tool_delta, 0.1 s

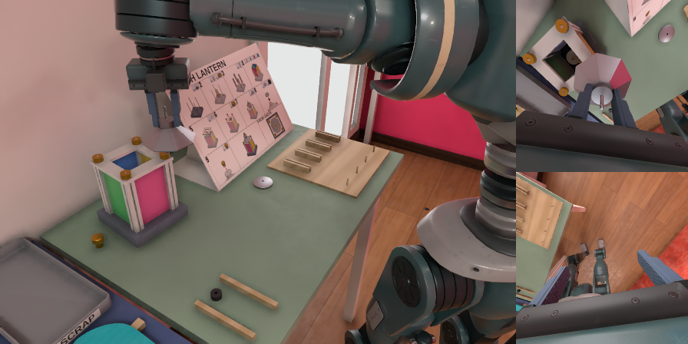R 580 198 910, 0 100 0, 99 0 15, 110. L -186 359 730, 1 100 0, 100 -1 2, 31. Base. Camera 614, 0 55 83, 100 0 0

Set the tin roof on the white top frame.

R500500500 L502480500501500498489 B500500500
